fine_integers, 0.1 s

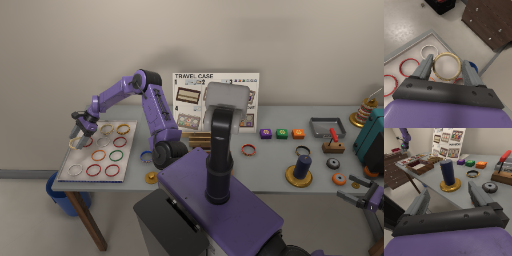R 583 -178 878, -8 97 -21, 100 8 0, 94. L -108 753 865, -73 4 -68, 4 100 1, 69. Base. Camera -271 -295 1858, 44 55 -71, 76 -65 -2
58315,-17838,87761,-12930,-14051,-10482,9400,-10826,75277,86541,-471,-23191,-289,6927,0,0,0

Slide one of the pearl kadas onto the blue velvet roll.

58318,-17907,87690,-12933,-14045,-10481,9400,-7511,73890,87219,-1112,-23120,-473,6668,7,0,1
